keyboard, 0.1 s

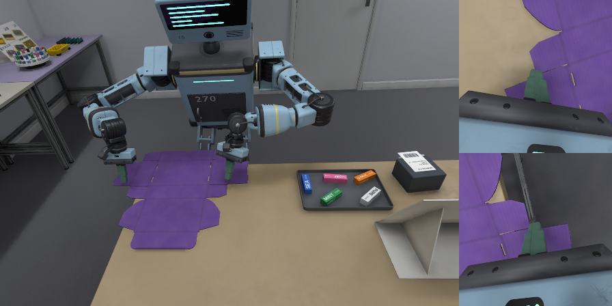R -463 738 855, -1 96 -27, -100 1 5, 0. L -52 732 836, -21 92 -34, -84 0 54, 0. Base. Camera 782, -4 60 80, 100 6 0

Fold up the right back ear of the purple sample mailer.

B -5 -10 0.0
